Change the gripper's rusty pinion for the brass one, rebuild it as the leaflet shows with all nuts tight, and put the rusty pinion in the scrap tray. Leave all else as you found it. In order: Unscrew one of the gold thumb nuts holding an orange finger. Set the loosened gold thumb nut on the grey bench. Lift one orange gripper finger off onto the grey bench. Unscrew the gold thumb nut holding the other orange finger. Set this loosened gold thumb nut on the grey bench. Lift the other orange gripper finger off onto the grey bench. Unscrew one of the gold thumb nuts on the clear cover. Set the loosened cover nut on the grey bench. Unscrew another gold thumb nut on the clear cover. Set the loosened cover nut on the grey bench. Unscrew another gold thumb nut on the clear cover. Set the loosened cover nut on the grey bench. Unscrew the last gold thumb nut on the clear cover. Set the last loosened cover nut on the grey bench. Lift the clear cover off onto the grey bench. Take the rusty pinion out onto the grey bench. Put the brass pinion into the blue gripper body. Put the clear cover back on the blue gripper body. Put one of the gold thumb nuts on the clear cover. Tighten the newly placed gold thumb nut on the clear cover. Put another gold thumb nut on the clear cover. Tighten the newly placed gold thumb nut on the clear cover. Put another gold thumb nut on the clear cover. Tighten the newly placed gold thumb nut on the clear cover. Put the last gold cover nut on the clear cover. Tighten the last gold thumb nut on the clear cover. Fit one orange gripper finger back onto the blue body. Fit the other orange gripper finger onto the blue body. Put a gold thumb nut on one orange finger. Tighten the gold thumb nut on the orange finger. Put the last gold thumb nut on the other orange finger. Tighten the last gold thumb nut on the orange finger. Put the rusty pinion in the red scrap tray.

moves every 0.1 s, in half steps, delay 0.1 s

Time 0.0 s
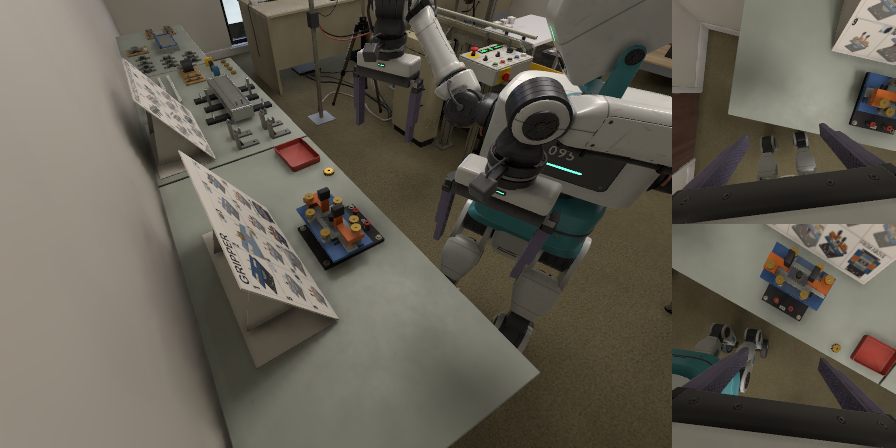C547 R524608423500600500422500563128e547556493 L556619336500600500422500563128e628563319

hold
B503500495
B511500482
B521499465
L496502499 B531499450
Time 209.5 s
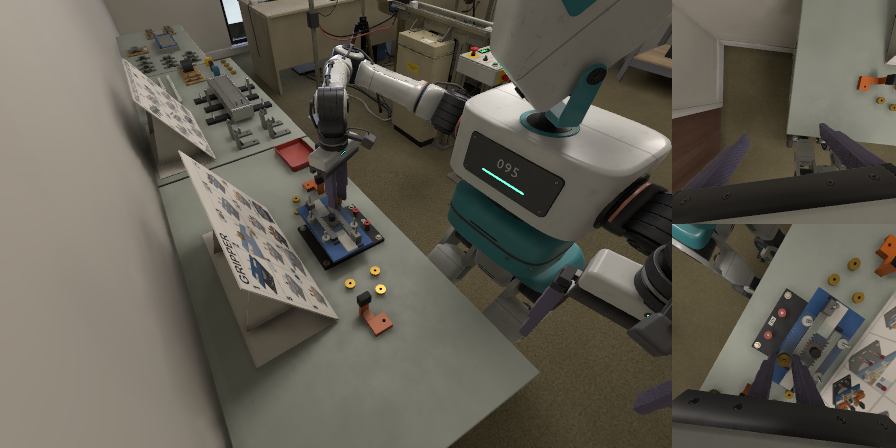C547 R494645401500600500425500434029e503587475 L575617287500600500430500571128e641577265

R500500500500616500500
R500500500500616500500
R500500500500616500500e504488500
R500500500500614500500
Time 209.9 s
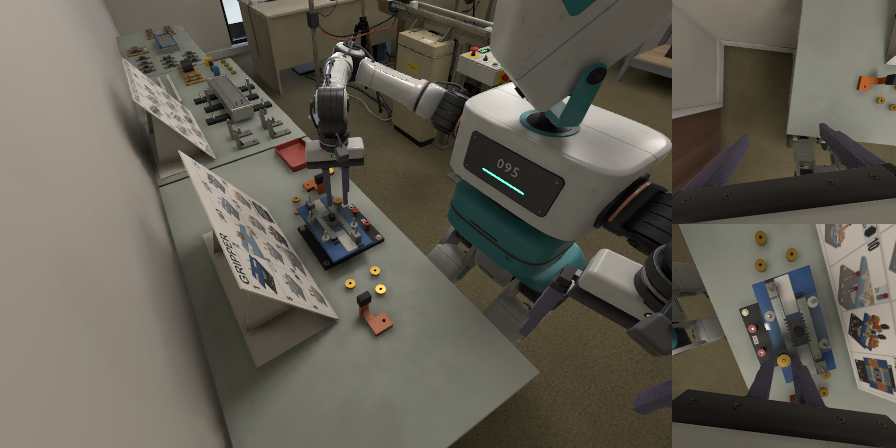C547 R494645401500600500401500516029e503585475 L575617287500600500430500571128e641577265

R500500500500614500500
R500500500500616498500e504488500
R500500500500616498500
R500498500500616500500
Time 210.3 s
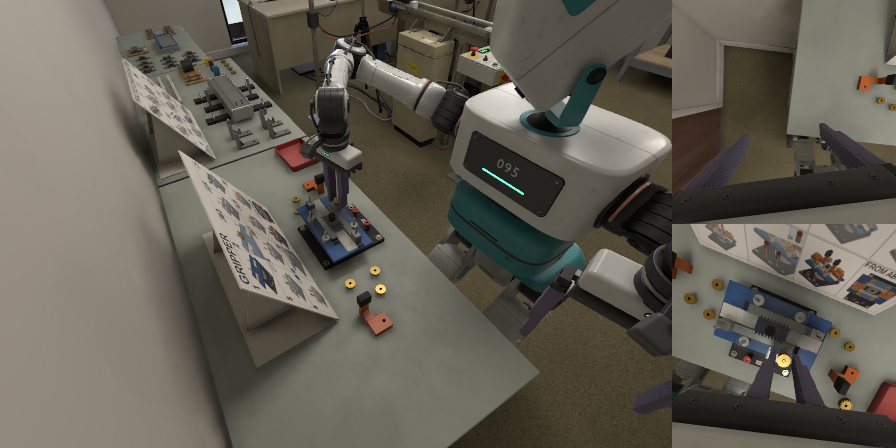C547 R494645401500600500449500586029e504582475 L575617287500600500430500571128e641577265

R500500500500616500500e504490502
R500500500500616500500
R500500500500616500500e506488502
R500500500500616500500
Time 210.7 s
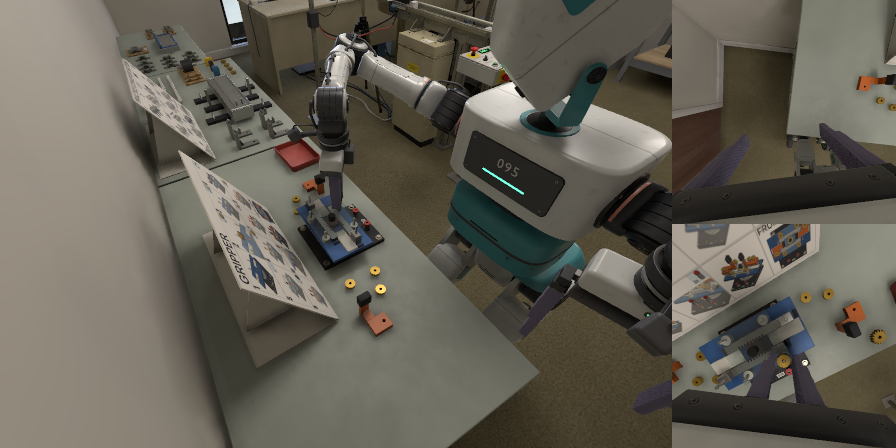C547 R494645401500600500534500594029e505580475 L575617287500600500430500571128e641577265

R500500500498616500500
R500500500498590500500e506488502
R500500500500542500500
hold
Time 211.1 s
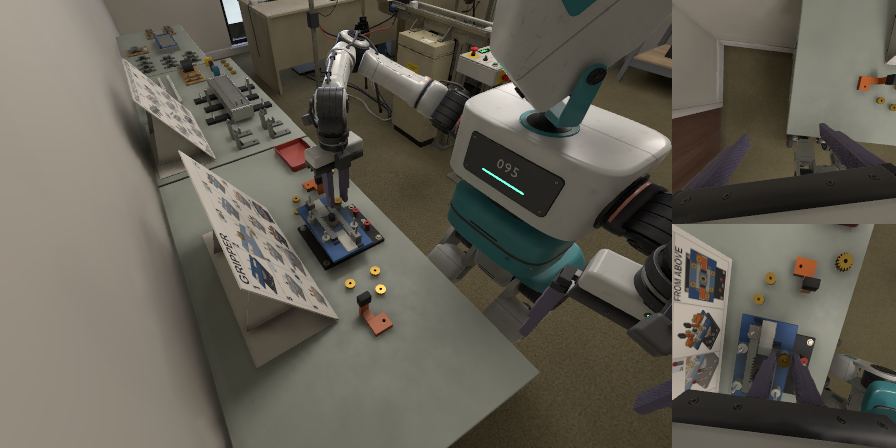C547 R494645401500600500588500548029e506578475 L575617287500600500430500571128e641577265

R500500500500500500500
R500500500
hold
R500500500500500500471
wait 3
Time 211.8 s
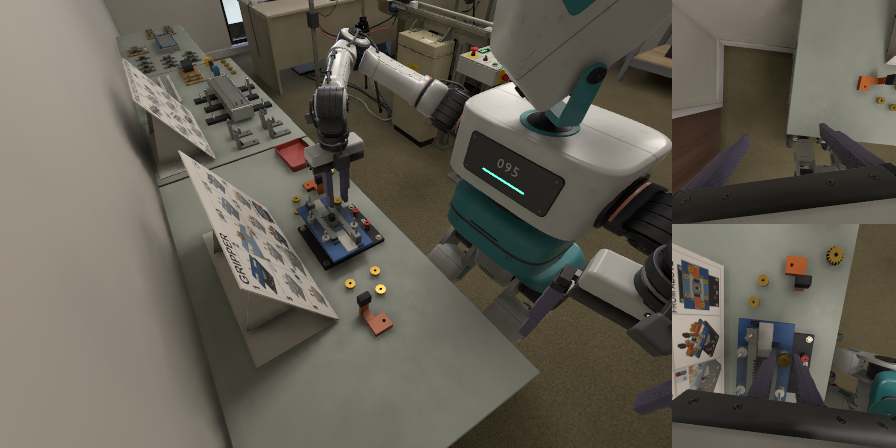C547 R494645401500600500589500546029e506578475 L575617287500600500430500571128e641577265

hold
hold
R500500500500476500500
R500500500500432500500
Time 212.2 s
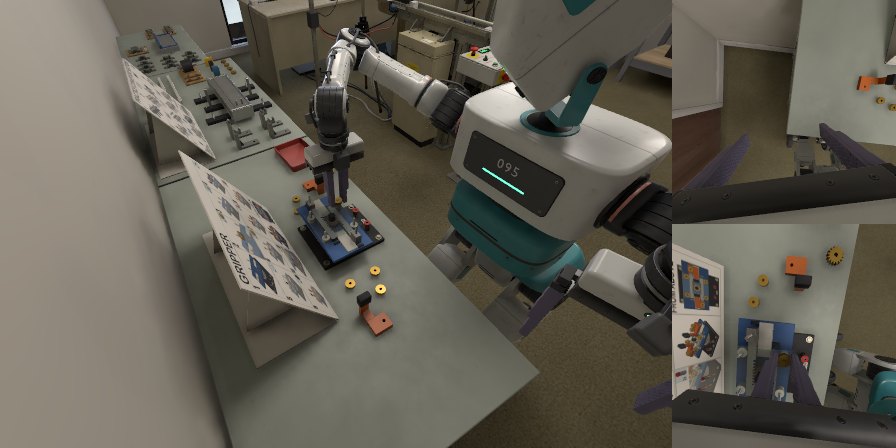C547 R494645401500600500587500548023e506578475 L575617287500600500430500571128e641577265

R500500500500402500500
R500500500500392500500e496510500
R500500500500392500500
R500500500500392500500
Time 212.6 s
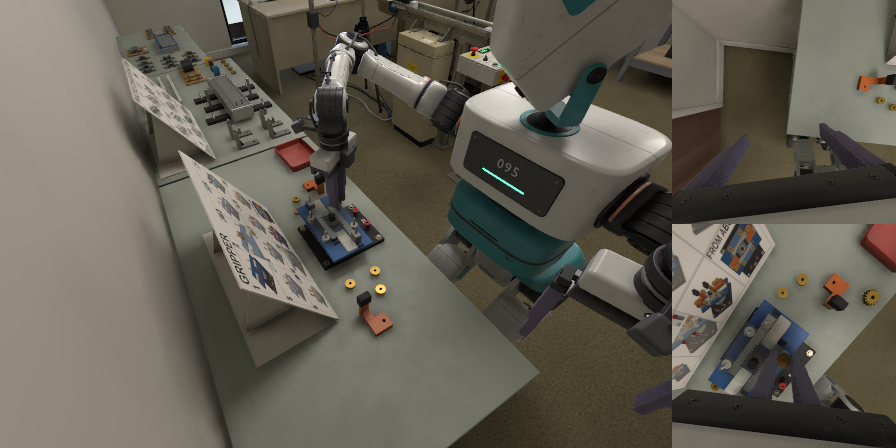C547 R494645401500600500533500594023e505581475 L575617287500600500430500571128e641577265

R500500500500392500500e496510500
R500500500500392500500
R500500500500392500500e498506500
R500500500500392500500
